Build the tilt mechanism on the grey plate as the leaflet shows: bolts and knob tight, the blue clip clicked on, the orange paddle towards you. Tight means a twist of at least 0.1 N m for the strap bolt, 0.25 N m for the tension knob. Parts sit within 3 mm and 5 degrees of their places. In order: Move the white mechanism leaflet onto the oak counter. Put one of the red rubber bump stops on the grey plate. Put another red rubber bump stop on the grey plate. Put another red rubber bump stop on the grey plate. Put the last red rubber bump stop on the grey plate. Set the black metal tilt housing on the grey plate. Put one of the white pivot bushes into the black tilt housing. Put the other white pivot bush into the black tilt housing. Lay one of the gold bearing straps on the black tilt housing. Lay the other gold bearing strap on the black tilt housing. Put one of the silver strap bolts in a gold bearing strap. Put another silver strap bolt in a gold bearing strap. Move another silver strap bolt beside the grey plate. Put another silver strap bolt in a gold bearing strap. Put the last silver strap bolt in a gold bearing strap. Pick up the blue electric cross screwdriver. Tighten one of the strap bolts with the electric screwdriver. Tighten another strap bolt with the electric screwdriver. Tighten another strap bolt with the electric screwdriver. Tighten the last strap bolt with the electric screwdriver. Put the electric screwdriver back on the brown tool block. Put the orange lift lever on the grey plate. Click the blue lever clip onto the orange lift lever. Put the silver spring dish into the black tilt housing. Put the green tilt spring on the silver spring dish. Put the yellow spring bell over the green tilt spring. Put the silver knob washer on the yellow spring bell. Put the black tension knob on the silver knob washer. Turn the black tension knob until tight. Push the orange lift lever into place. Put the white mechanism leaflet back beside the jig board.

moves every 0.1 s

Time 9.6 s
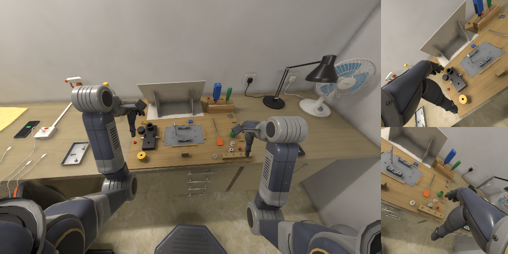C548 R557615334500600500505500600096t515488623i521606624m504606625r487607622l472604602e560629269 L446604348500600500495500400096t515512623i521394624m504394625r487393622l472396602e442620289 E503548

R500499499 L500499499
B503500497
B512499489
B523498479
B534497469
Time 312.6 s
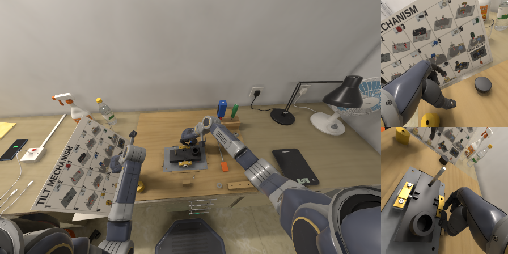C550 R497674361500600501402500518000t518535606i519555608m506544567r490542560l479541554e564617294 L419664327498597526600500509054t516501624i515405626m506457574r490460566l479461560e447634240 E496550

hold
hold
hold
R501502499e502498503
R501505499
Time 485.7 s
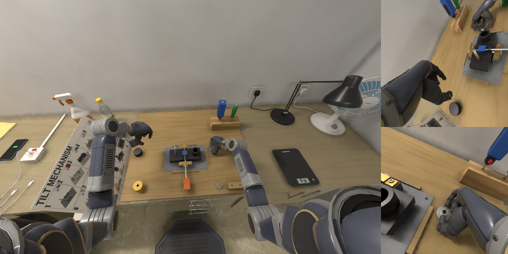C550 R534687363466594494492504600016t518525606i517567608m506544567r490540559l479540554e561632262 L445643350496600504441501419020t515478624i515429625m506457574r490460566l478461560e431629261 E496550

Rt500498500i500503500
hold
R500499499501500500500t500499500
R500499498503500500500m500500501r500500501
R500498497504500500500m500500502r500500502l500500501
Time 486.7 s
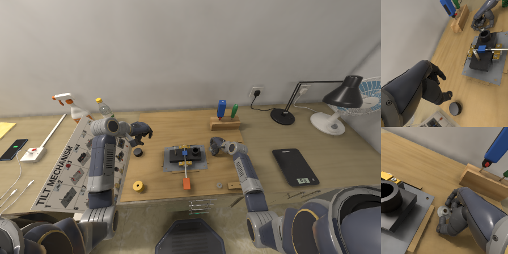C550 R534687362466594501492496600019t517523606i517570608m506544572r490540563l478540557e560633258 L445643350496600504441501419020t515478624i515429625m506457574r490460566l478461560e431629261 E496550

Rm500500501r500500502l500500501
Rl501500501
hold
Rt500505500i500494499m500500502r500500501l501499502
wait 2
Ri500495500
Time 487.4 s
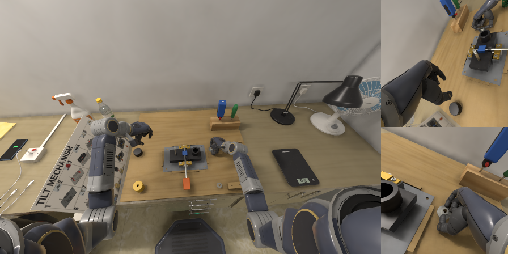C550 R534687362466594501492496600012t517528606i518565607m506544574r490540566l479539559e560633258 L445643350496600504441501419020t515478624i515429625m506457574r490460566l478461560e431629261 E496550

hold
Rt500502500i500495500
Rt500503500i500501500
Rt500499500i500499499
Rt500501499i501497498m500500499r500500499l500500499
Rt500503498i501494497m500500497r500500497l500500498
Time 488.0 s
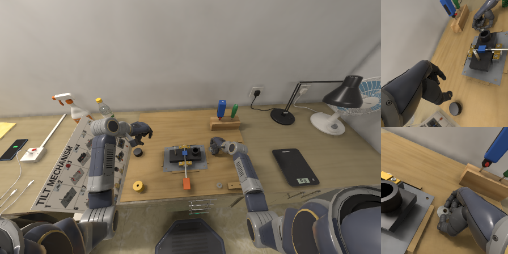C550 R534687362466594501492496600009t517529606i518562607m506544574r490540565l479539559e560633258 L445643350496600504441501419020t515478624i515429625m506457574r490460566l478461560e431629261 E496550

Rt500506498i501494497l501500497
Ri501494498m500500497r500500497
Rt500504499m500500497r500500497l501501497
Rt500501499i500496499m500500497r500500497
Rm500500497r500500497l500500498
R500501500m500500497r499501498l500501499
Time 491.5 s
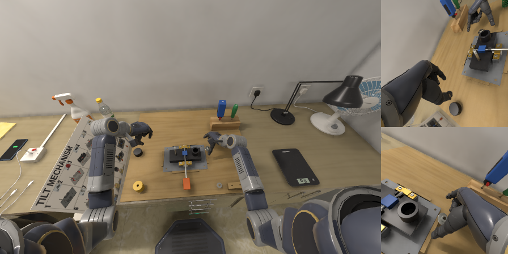C550 R526672361466594498482495598070t516489623i515605624m507544574r490540566l479539560e560633260 L445643350496600504441501419020t515478624i515429625m506457574r490460566l478461560e431629261 E496550

hold
hold
hold
R505505500498502507500t500510502i500496502
R510511500497504513500t500518502i500488502
R513514501497504516500t500517501i500488501
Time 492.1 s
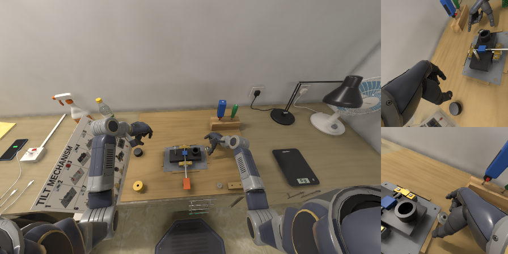C550 R527675361457590497485496599060t515497624i515600626m507544574r490540566l479539559e560633260 L445643350496600504441501419020t515478624i515429625m506457574r490460566l478461560e432629261 E496550

R512513501497504515500t500512500i500491500
R508507501498503509500i500495499
Rt500507500i500492499
Ri500490500
Ri499500500
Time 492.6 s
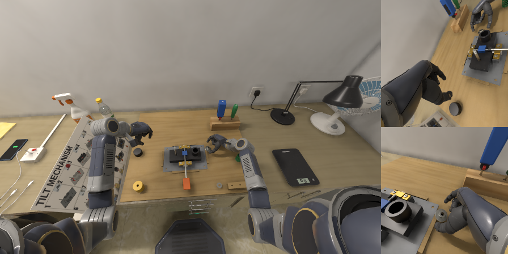C550 R530678361445583496489498599037t515512624i515584626m507544574r490540566l479539559e561633260 L445643350496600504441501419020t515478624i515429625m506457574r490460566l478461560e431629261 E496550

Rt500509499i500496500m500500498r500500498l500500498
R500500499t500499500i500498500m499500500r500499500l500499500
Rt500502500i501492499m500500499r500500499l500500499
R500500499t500497501i500498500m500500501r500500501l500500501
R499503499500499501500
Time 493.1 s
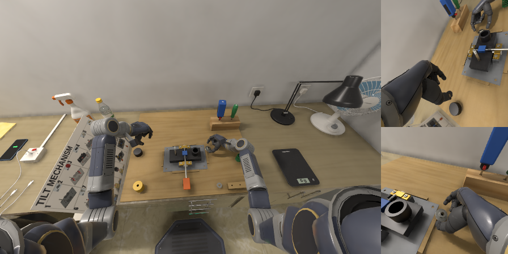C550 R530678361445583496489498599031t515515624i515579625m506544573r490540565l479539559e561633260 L445643350496600504441501419020t515478624i515429625m506457574r490460566l478461560e431629261 E496550

R499507499t500498500
R499509499500499501500
R499509499
R500507499500499500500
R500505499
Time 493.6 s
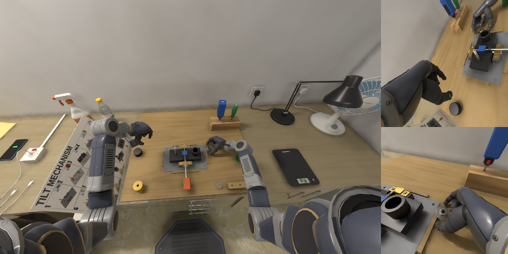C550 R529683361444582495487498599034t515513624i515580626m506544574r490540566l478539559e561632262 L445643350496600504441501419020t515478624i515429625m506457574r490460566l478461560e431629261 E496550

hold
hold
Rt498501500
hold
Rt498505500i500496500
R499501499498500500500i500495500
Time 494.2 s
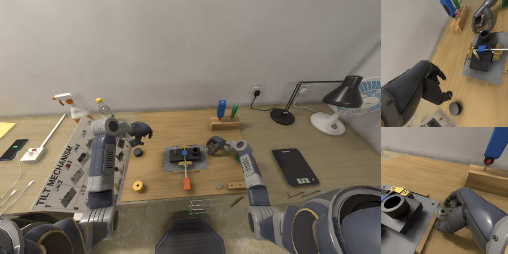C550 R530683362444582494487499599033t516513624i515578626m506544574r490540566l478539559e561632262 L445643350496600504441501419020t515478624i515429625m506457574r490460566l478461560e431629261 E496550

R499501500496500499500i500495500
Rt499505500i500494500
Rt500504500i500494500
Rt500504500i500494500
Rt500504500i500493500
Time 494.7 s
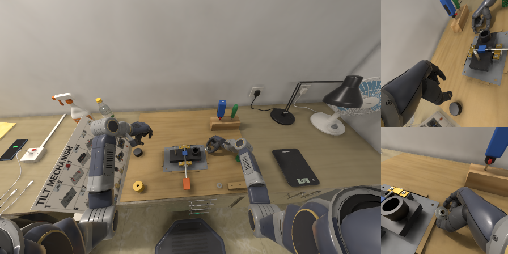C550 R530683362444583492487501599023t515520625i515573626m506544574r490540566l478539559e562632263 L445643350496600504441501419020t515478624i515429625m506457574r490460566l478461560e431629261 E496550

Rt500505500i500493499
Rt500505500i500492499
R500501498t500502500i500495499
Rt500506499i500491498m500500499r500500499l500500499
Rt500510498i501487497m500500497r500500497l501500497
Rt501512497i502486497
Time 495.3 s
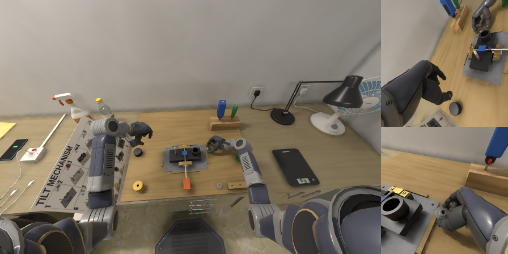C550 R530683362444583492487501599020t515522625i515569626m506544573r490540565l479539558e562632264 L445643350496600504441501419020t515478624i515429625m506457574r490460566l478461560e431629261 E496550

Rt501512497i502485497m500500497r500500497l501501497
Rm500500497r500500497l501501498
Rm500500497l500500498
R499498498t500512498m500500497r500500497l500500498
R499496498
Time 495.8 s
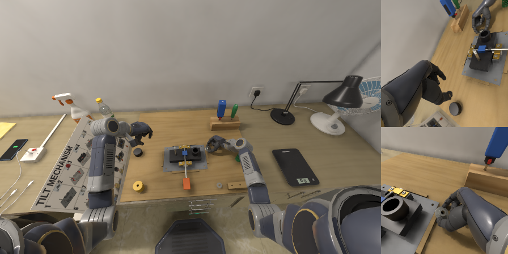C550 R530682362444583492487501599014t516526624i516565626m506544568r490540560l479540554e562632264 L445643350496600504441501419020t515478624i515429625m506457574r490460566l478461560e431629261 E496550

R499496497i501488497m500500497r500501497l500501498
R499493498t501508498i501491497m500500497l500501498
R500492499t501506499i500495499
R500493500t501505499i500497499m500501499r499502500
R500495500m500500501l500500501
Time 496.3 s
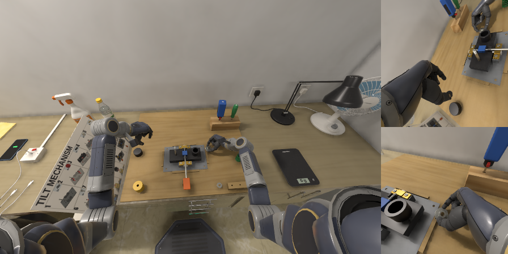C550 R529679362444583491487502599015t515525624i515565625m507544564r490541557l478541552e562632263 L445643350496600504441501419020t515478624i515429625m506457574r490460566l478461560e431629261 E496550

Rm500500502r500501501
Rt501504499i501495499r500500501
hold
hold
R500498499499498498500
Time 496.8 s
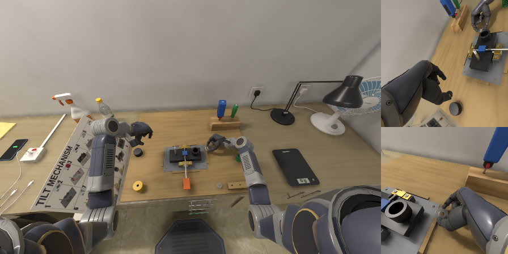C550 R529679362444583491487502599015t516525624i515565625m507544566r490542559l478541553e562632263 L445643350496600504441501419020t515478624i515429625m506457574r490460566l478461560e431629261 E496550

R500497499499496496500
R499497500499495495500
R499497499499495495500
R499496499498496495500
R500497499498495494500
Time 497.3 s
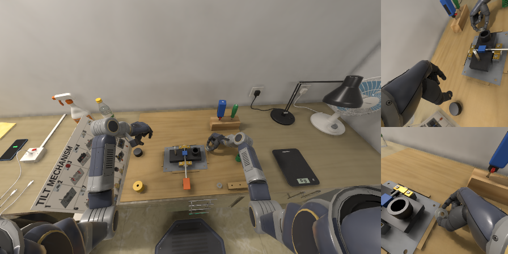C550 R529678361453587485480506598015t516525624i515565625m507544566r490542559l478541553e563631266 L445643350496600504441501419020t515478624i515429625m506457574r490460566l478461560e431629261 E496550

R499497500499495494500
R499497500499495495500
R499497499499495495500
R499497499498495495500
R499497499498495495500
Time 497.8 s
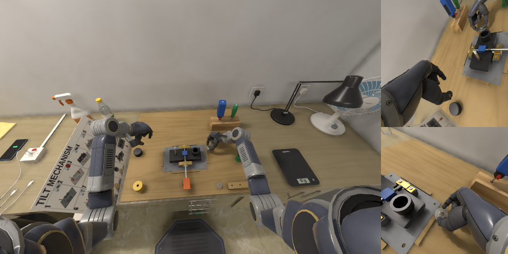C550 R529677361464591478471511595014t516526624i516564625m507544566r490542559l478541553e564629271 L445643350496600504441501419020t515478624i515429625m506457574r490460566l478461560e431629261 E496550

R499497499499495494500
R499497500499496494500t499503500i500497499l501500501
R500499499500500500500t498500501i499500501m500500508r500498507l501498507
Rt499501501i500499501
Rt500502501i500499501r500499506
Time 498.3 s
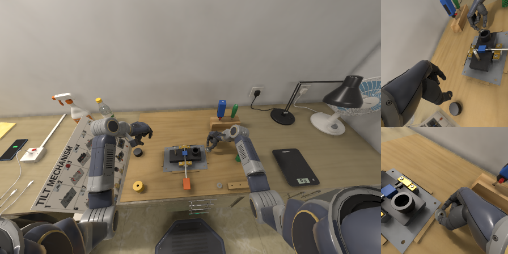C550 R529676361468592476468513594008t515529624i516561625m507544572r490540564l479539559e564629273 L445643350496600504441501419020t515478624i515429625m506457574r490460566l478461560e431629261 E496550

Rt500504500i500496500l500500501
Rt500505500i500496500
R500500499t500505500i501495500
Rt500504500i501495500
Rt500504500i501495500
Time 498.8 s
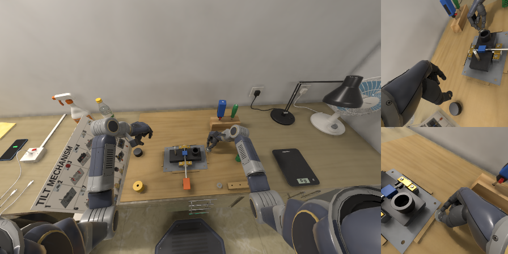C550 R529676361468592476468513594000t515536624i516555626m507544574r490540566l479539560e564629273 L445643350496600504441501419020t515478624i515429625m506457574r490460566l478461560e431629261 E496550

Rt499504500i500496500
Rt499500501i499502501
Rt499486503i498519503
Rt500469502i498532502
Rt501463500i499542499
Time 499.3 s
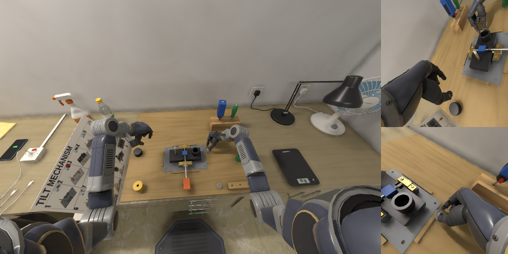C550 R529676361468592476468513594017t514524627i515569629m507544574r490540566l479539560e564629273 L445643350496600504441501419020t515478624i515429625m506457574r490460566l478461560e431629261 E496550

Rt501464496i500536495
hold
Rt500488497i500513497
hold
hold
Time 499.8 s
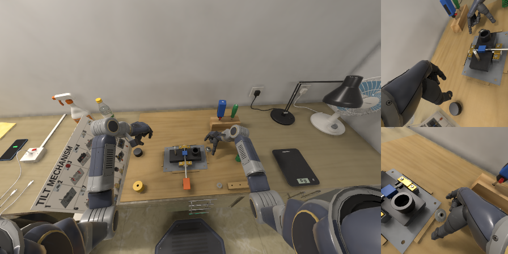C550 R529676361468592476468513594071t515489623i515604624m507544574r490540566l479539560e564629273 L445643350496600504441501419020t515478624i515429625m506457574r490460566l478461560e431629261 E496550

hold
hold
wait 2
R500502498502502501500t500511501i500487502
R500505497503504501500t500516500i500481497
R500507497503504501500t500514498i500484495
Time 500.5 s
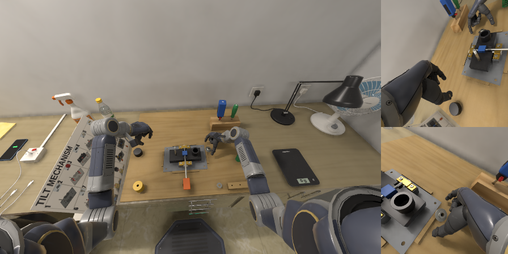C550 R529678361467592479471511595056t515498624i515593625m507544574r490540566l479539560e564630270 L445643350496600504441501419020t515478624i515429625m506457574r490460566l478461560e431629261 E496550

R500506497503504501500t500511493i501487485
R500506498503505501500t501512485i501493489
R499507498504505501500t500510485
R499507497504504500500t500504492i500498496
R499506496503504500500t499500499i500498499
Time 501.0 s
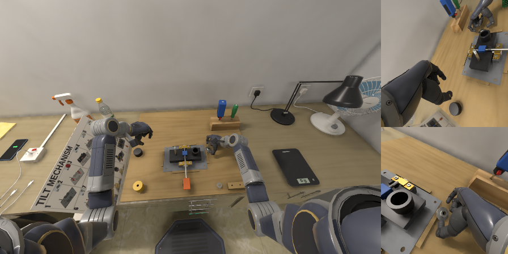C550 R529682360464593487478505598032t516515608i516579610m507544574r490540566l479539560e562632264 L445643350496600504441501419020t515478624i515429625m506457574r490460566l478461560e431629261 E496550

R500503498t500503500i500496498m500500498r500500498l500500498
Rt500501499i500499500m499500500r500500499l501500500
Rt500504498i500497499m500499499r500500499l500500499
Rt500499498i500501499m500500501r500500501l500500501
R500500499m500500501
